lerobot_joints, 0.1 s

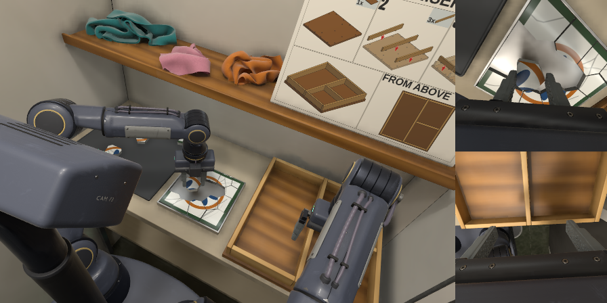R joints 1 -14 -2 86 -21 105 -9, 279 -362 173, 0 0 -100, 0 -100 0, 110. L joints -10 28 41 90 -31 86 90, 384 17 51, 0 0 -100, 53 -85 0, 45. Torso joints 305. Base. Camera -87 -225 717, 68 21 -70, 41 -91 12
{"right_j1.pos": 1.2, "right_j2.pos": -13.6, "right_j3.pos": -2.2, "right_j4.pos": 86.2, "right_j5.pos": -21.3, "right_j6.pos": 105.2, "right_j7.pos": -9.3, "right_grip.pos": 100, "left_j1.pos": -9.9, "left_j2.pos": 27.5, "left_j3.pos": 41.4, "left_j4.pos": 90.3, "left_j5.pos": -30.6, "left_j6.pos": 86.1, "left_j7.pos": 89.6, "left_grip.pos": 41, "t1.pos": 304.7, "forward.pos": 0.0, "left.pos": 0.0, "turn_left.pos": 0.0}

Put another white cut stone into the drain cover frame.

{"right_j1.pos": 1.2, "right_j2.pos": -13.6, "right_j3.pos": -2.2, "right_j4.pos": 86.2, "right_j5.pos": -21.3, "right_j6.pos": 105.2, "right_j7.pos": -9.3, "right_grip.pos": 100, "left_j1.pos": -11.8, "left_j2.pos": 31.5, "left_j3.pos": 42.4, "left_j4.pos": 86.7, "left_j5.pos": -32.7, "left_j6.pos": 87.6, "left_j7.pos": 82.3, "left_grip.pos": 37, "t1.pos": 304.7, "forward.pos": 0.0, "left.pos": 0.0, "turn_left.pos": 0.0}
